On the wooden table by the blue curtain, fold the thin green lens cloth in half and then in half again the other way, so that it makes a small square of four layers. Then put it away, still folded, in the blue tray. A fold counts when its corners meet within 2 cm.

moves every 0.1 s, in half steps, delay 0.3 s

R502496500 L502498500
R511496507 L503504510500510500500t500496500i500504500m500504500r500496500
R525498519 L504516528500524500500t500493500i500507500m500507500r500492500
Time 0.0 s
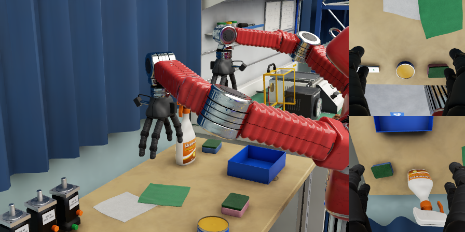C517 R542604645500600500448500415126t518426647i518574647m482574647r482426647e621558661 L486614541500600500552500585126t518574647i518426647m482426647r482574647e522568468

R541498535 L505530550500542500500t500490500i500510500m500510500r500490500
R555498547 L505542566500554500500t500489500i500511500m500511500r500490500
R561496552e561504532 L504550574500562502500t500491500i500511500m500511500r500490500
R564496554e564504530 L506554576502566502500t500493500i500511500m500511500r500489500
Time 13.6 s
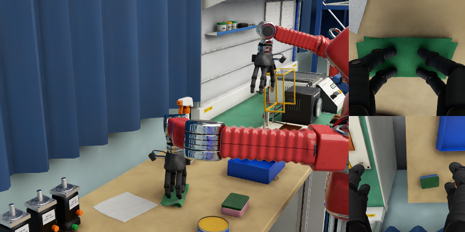C517 R589603687500600500448500415126t518426647i518574647m482574647r482426647e667568679 L496669576500600500521500598031t518523646i518476646m482476646r482524646e513594497

Lt500496501i500504501m500504501r500496501
Lt500495500
Lt500494500i500505500m500505500r500495500
Lt500494500i500505500m500505500r500494500
Lt500495500i500505500m500505500r500495500
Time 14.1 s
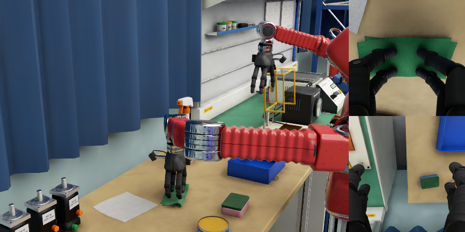C517 R589603687500600500448500415126t518426647i518574647m482574647r482426647e667568679 L496669576500600500521500598028t518521647i518478647m482478647r482522647e513594497

Lt500494500i500505500m500505500r500495500
Lt500495500i500505500m500505500r500495500
Lt500495500i500505500m500505500r500495500
Lt500495500i500505500m500504500r500495500
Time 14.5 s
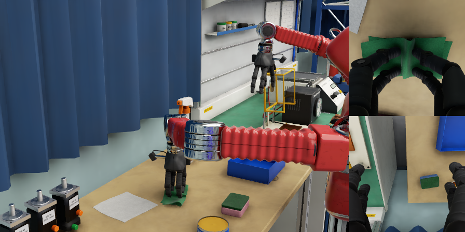C517 R589604687500600500448500415126t518426647i518574647m482574647r482426647e667568679 L496669576500600500521500598015t518514647i518484646m482483646r482516647e513594497

Lt500495500i500505500m500504500r500495500
Lt500495500i500505500m500504500r500495500
Lt500495500i500505500m500505500r500495500
Lt500494500i500506500m500505500r500495500
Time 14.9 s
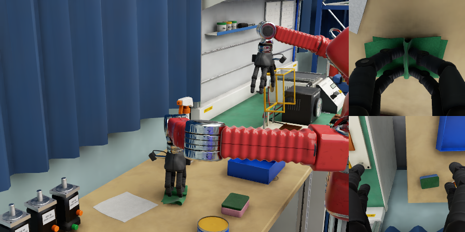C517 R589603687500600500448500415126t518426647i518574647m482574647r482426647e667568679 L496669576500600500521500598004t518508647i518489647m482488646r482511647e513594497

Lt500499499i500501499m500506500r500494500
Lm500507500
Lm500508499r500492499
Lt500493498i500508498m500507497r500493497
Lt500491497i500510497m500509495r500490495
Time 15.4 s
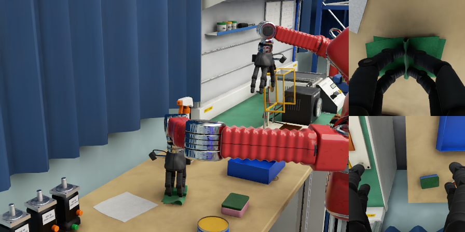C517 R589603687500600500448500415126t518426647i518574647m482574647r482426647e667568679 L496668576499600501521500598001t518506648i518489648m482490648r482508648e513594497

hold
Li500510496
hold
hold
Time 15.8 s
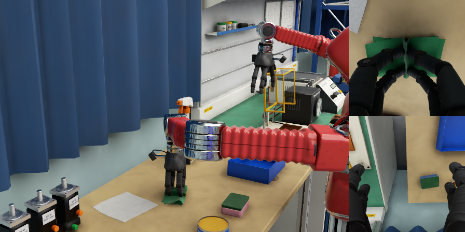C517 R589603687500600500448500415126t518426647i518574647m482574647r482426647e667568679 L496668576500600500521500598001t518506648i518489647m482491648r482508648e513594497

L502500498
L502490498500498500500
L500476498508498499500
L500464498520500495500e500486458
L502458498529500494500e501490443
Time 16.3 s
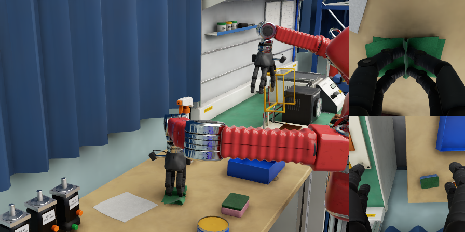C517 R589604687500600500448500415126t518426647i518574647m482574647r482426647e667568679 L496668576500600500521500598001t518506648i518489647m482491647r482507647e513594497

L502458502533500494500e502500439
L503460510535500491500e503510445
L504462514535500491500e504516451
L506468515531500494500
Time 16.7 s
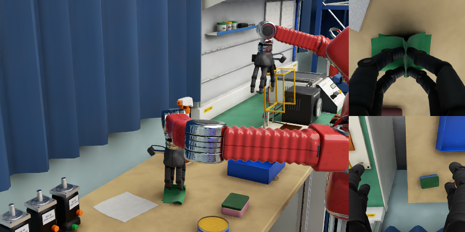C517 R589603687500600500448500415126t518426647i518574647m482574647r482426647e667568679 L496661576503599516520484597001t518506648i518490647m482491647r482507647e513592489

L504472518530500496500
L504480516524500495500
L503488510516500496500
L503494504508500499500
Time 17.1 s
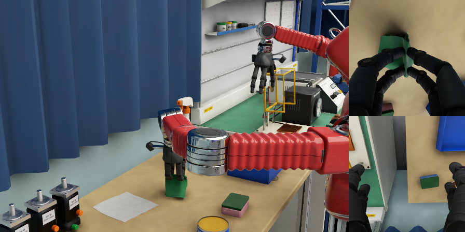C517 R589603687500600500448500415126t518426647i518574647m482574647r482426647e667568679 L497654580507591540519459589000t518506648i518490647m482491647r482507647e514595479

L502498500504500499500
hold
hold
L502496500
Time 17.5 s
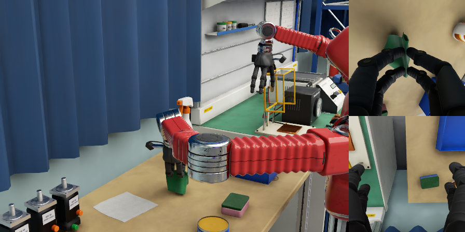C517 R589603687500600500448500415126t518426647i518574647m482574647r482426647e667568679 L497652582509587549518450585000t518506648i518490647m482491647r482507647e515597475

hold
hold
hold
hold
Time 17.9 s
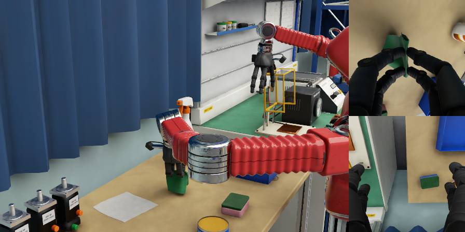C517 R589603687500600500448500415126t518426647i518574647m482574647r482426647e667568679 L497652583510586549517450585000t518506648i518490647m482491647r482507647e515597475

hold
hold
hold
hold
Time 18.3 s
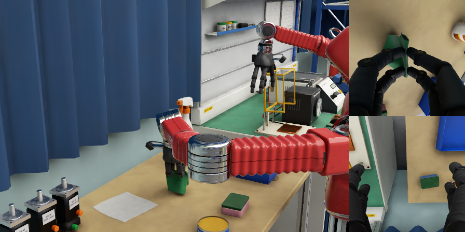C517 R589604687500600500448500415126t518426647i518574647m482574647r482426647e667568679 L497652583510586549518450585000t518506648i518490647m482491647r482507647e515597475

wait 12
L499502490
L497506480502500500500
L496514470
L495520464
L495526460
L493528459498500500500
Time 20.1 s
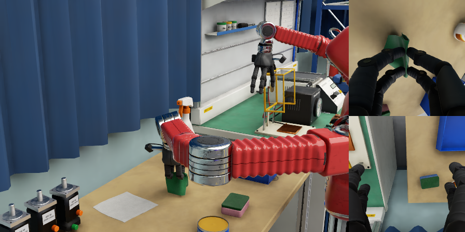C517 R589604687500600500448500415126t518426647i518574647m482574647r482426647e667568679 L497653580510586550517449584000t518506648i518490647m482491647r482507647e515598473

L492528457496500501500
L495528458494500501500
L495524460492500501500
L493520463492500501500
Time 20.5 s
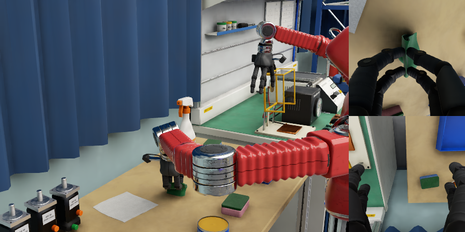C517 R589603687500600500448500415126t518426647i518574647m482574647r482426647e667568679 L495659571509587549517450585000t518506648i518490647m482491647r482507647e517600466

L494516469494500503500
L494514471494500503500
L497508476494500501500
L498502484r500491496
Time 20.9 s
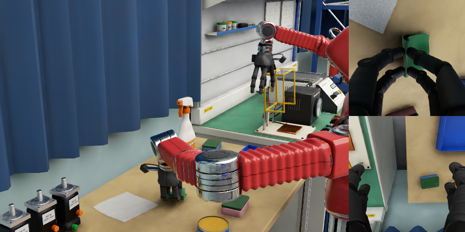C517 R589604687500600500448500415126t518426647i518574647m482574647r482426647e667568679 L493665563509589545518454587000t518506648i518490647m482491647r482507647e519602461

L499498492498500500500t500498498i500504498m500504498r500497498
L501496496t500509499i500495499m500494499r500508499
L502494498t500516499i500488499m500487499r500515499
Lt500517500i500486500m500485500r500516500
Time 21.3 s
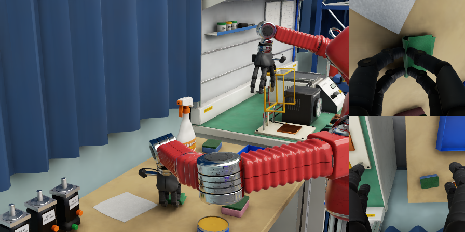C517 R589604687500600500448500415126t518426647i518574647m482574647r482426647e667568679 L492667559508590542518457589000t518506648i518490647m482491647r482507647e519602459

L502494498t500510500i500490500m500490500r500511500
L502492498
L499492496i500499500r500501500
L499492494
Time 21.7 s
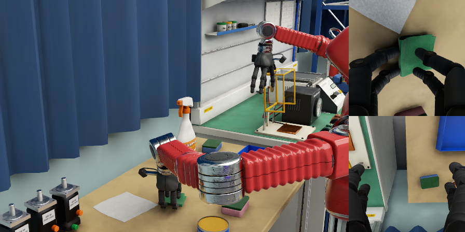C517 R589604687500600500448500415126t518426647i518574647m482574647r482426647e667568679 L492667558508591542518458589027t518522647i518479646m482479647r482521647e520602459

L499486492
L501478490498500500500i500501500e501486496
L501466490494500501500e500480500
L503458494486500504500e495476511
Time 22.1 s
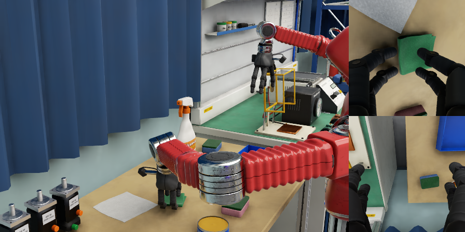C517 R589604687500600500448500415126t518426647i518574647m482574647r482426647e667568679 L492666557508591542518458589030t518523647i518477646m482477646r482523647e520602458

L509452505474502505500e487464536
L515446518465500507500
L521452534461500509500
L528468543461500509500
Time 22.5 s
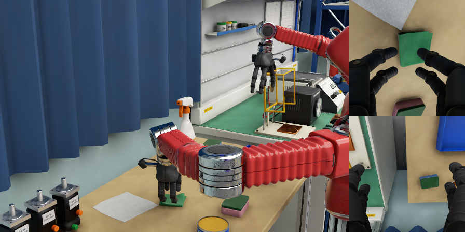C517 R589604687500600500448500415126t518426647i518574647m482574647r482426647e667568679 L492659556507594535519465592030t518523647i518478646m482477646r482523647e520598458

L525480539469500506500
L518488530478500505500
R502496498 L510494515488500504500
hold
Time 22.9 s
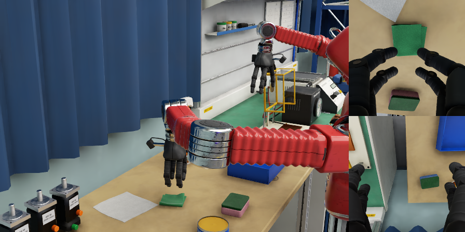C517 R589604687500600500448500415126t518426647i518574647m482574647r482426647e667568679 L497650562501600508520492598030t518523647i518478646m482477646r482523647e515589476

hold
hold
L494512499
L487528496500498498500
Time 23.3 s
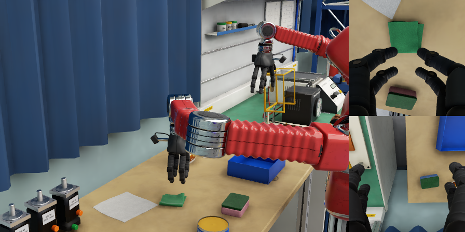C517 R589603687500600500448500415126t518426647i518574647m482574647r482426647e667568679 L498650565499600500520500598030t518523647i518478646m482477646r482523647e514586485

L483544494500496498500
L483552494502496500500
L487552496500496500500
L494546497
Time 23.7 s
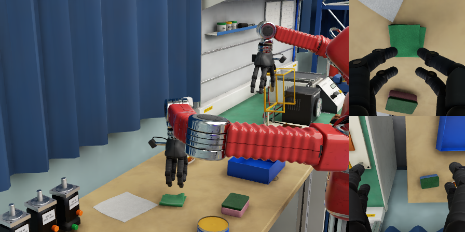C517 R589603687500600500448500415126t518426647i518574647m482574647r482426647e667568679 L496654565500600500519500598030t518523647i518478646m482477646r482523647e514588485

L498534500
L502526500
L502516500
L502510498
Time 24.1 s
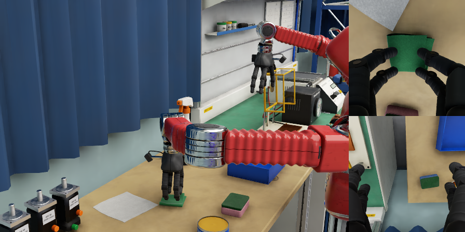C517 R589603687500600500448500415126t518426647i518574647m482574647r482426647e667568679 L494665564501600499517501599030t518523647i518478646m482477646r482523647e513593485

L502506498
L502506498
Lt500499500i500501500m500501500r500499500
Lt500496500i500504500m500504500r500495500
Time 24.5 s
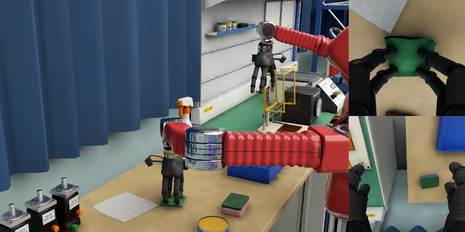C517 R589603687500600500448500415126t518426647i518574647m482574647r482426647e667568679 L494668564500600500517500599029t518523646i518478646m482478646r482523646e513595486

hold
Lt500496500i500504500
Lt500496500i500504500m500504500r500496500
Lt500496501i500504501r500496501
Lm500504501
Lt500496500i500504500m500504500r500496500
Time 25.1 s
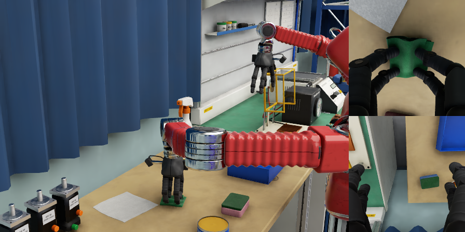C517 R589603687500600500448500415126t518426647i518574647m482574647r482426647e667568679 L494668564500600500517500599022t518519646i518481646m482481646r482518646e513595486

Lt500495500i500505500m500504500r500495500
Lt500495500i500505500m500505500r500494500
Lt500495500i500505500
Lt500495500i500506500m500505500r500495500
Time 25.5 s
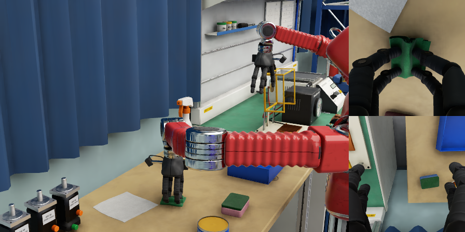C517 R589603687500600500448500415126t518426647i518574647m482574647r482426647e667568679 L494668564500600500517500599014t518515647i518484647m482484647r482515647e513595486

Lt500499500i500506500m500505500r500494500
Li500507499m500506499r500494499
Li500502499m500506499r500493499
Lm500506499r500492499
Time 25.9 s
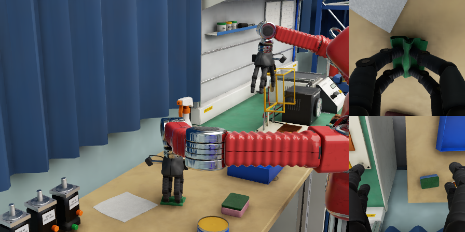C517 R589603687500600500448500415126t518426647i518574647m482574647r482426647e667568679 L494668564500600500517500599007t518511647i518488647m482488647r482511647e513595486

Lm500506499
Lt500497499i500505499m500504499r500495498
Lt500493497i500510496m500509496r500490495
hold
L502508498500500500500
hold
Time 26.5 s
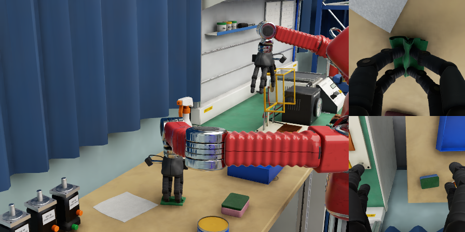C517 R589603687500600500448500415126t518426647i518574647m482574647r482426647e667568679 L494668564500600500517500599006t518511647i518489647m482490648r482508648e513595486

Lr500491496
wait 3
L502498498
L502488498
L502476498e501482496
L502468498
L502476498
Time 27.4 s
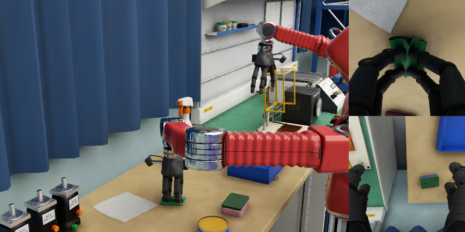C517 R589603687500600500448500415126t518426647i518574647m482574647r482426647e667568679 L494668564500600500517500599002t518509646i518492646m482491647r482507647e513595486

hold
hold
hold
L502488500
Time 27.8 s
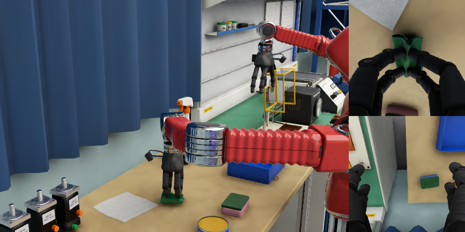C517 R589603687500600500448500415126t518426647i518574647m482574647r482426647e667568679 L494663564500600500517500599002t518509646i518492646m482491647r482507647e514592485

L502476500
L504458503
L511442509
L531426524
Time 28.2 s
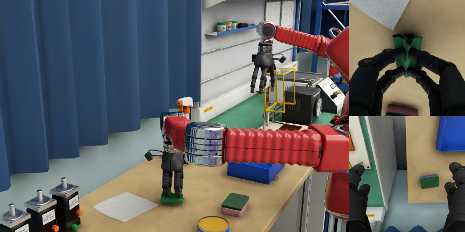C517 R589603687500600500448500415126t518426647i518574647m482574647r482426647e667568679 L494663564500600500517500599002t518509646i518492646m482491647r482507647e514592485

L554420541500502500500
L574430559500508500500
L581448566500512500500
L588460571500514500500e509470565
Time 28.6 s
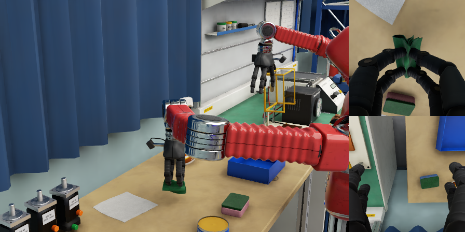C517 R589603687500600500448500415126t518426647i518574647m482574647r482426647e667568679 L497652566500600500517500599002t518509646i518492646m482491647r482507647e514587486

L590470573500514500500
L595478574500514498500
L592486573500514498500
L593490575500514500500
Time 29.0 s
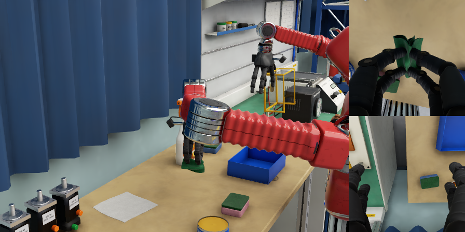C517 R589604687500600500448500415126t518426647i518574647m482574647r482426647e667568679 L513640580500600500525500597002t518509646i518492646m482491647r482507647e515580498

L592494573500514500500
L595496574502514500500
L595500574502514500500e540494586
L595504574502514500500
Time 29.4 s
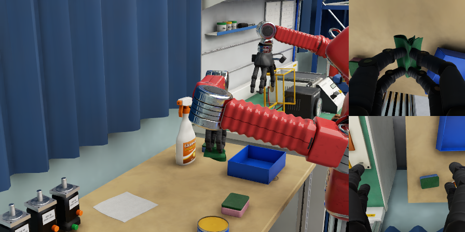C517 R589603687500600500448500415126t518426647i518574647m482574647r482426647e667568679 L533637597500600500535500594002t518509646i518492646m482491647r482507647e519577516

L592506573500514500500
L592512573500514500500
L590518571502512500500
L570520553502508500500
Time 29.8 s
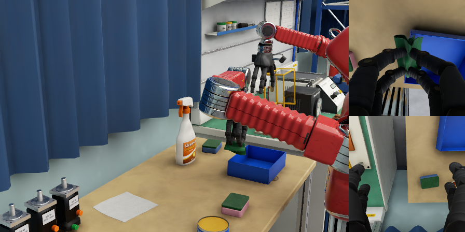C517 R589603687500600500448500415126t518426647i518574647m482574647r482426647e667568679 L554637613500600500545500590002t518509646i518492646m482491647r482507647e528577535

L545518534
L520510515
L507502505
hold
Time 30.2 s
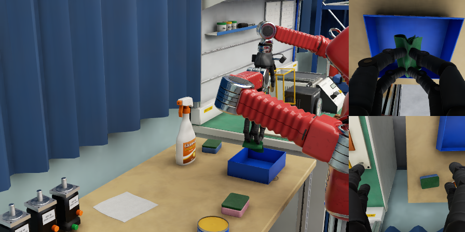C517 R589604687500600500448500415126t518426647i518574647m482574647r482426647e667568679 L572641628500600499552500585002t518509646i518492646m482491647r482507647e540579552

hold
hold
hold
hold
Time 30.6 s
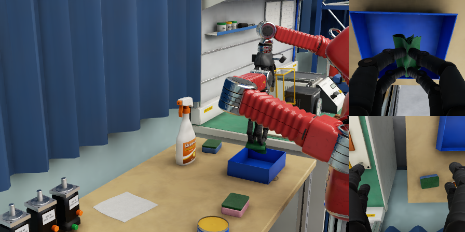C517 R589603687500600500448500415126t518426647i518574647m482574647r482426647e667568679 L574643630501600500552500585002t518509646i518492646m482491647r482507647e542580555

L502516500
L502534500
L502552502
L504560501
L502556500
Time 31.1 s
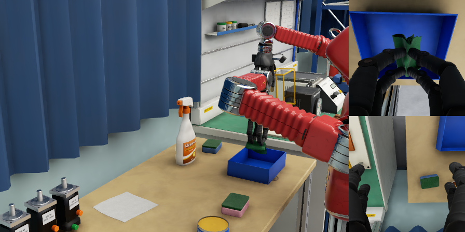C517 R589603687500600500448500415126t518426647i518574647m482574647r482426647e667568679 L574644630501600500552500585002t518509646i518492646m482491647r482507647e542581555

L501544496
L497534490
L494526487
L492520485
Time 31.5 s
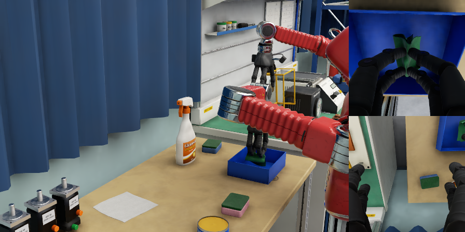C517 R589604687500600500448500415126t518426647i518574647m482574647r482426647e667568679 L574656631501600500552500585002t518509646i518492646m482491647r482507647e542588556

L492518487
L497516492
L499516494
L499512496
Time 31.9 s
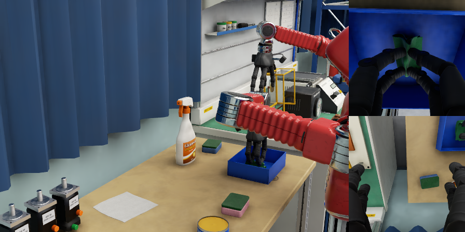C517 R589603687500600500448500415126t518426647i518574647m482574647r482426647e667568679 L573663628500600500552500585002t518509646i518492646m482491647r482507647e539591555

L500508498m500508497
Lt500501500i500501499m500502499r500498498
Lt500510500i500491500m500492499r500509499
Lt500516500i500484500m500484500r500517499
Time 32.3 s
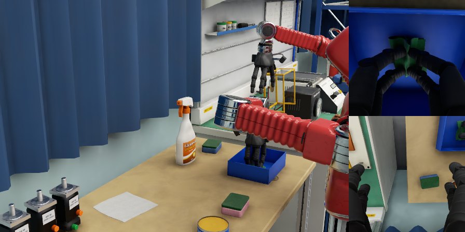C517 R589603687500600500448500415126t518426647i518574647m482574647r482426647e667568679 L572667627501600500552500585002t518509646i518492646m482491647r482507647e538593554

L502502500t500516501i500483501m500483501r500518500
Lt500513500i500485500m500485500r500517500
Lt500509500i500488500m500489500r500512500
Lt501507500i500491500m500491500r500509500
